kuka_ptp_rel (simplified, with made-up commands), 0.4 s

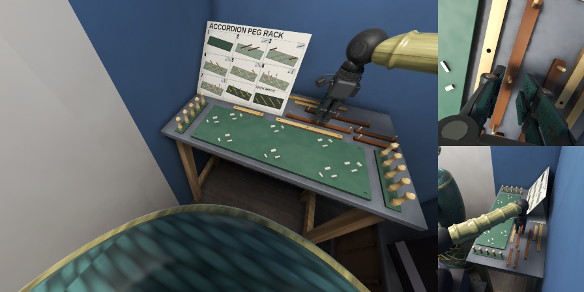R joints 119 34 66 101 113 80 -34, 740 -89 41, -1 0 -100, 100 7 0, 29. Torso joints 455. Base. Camera 118 36 436, 56 30 -77, 47 -88 0

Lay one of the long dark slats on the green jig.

PTP_REL {A1 -0.29, A2 -0.12, A3 -0.39, A4 0.44, A5 -0.54, A6 -0.59, A7 0.70}
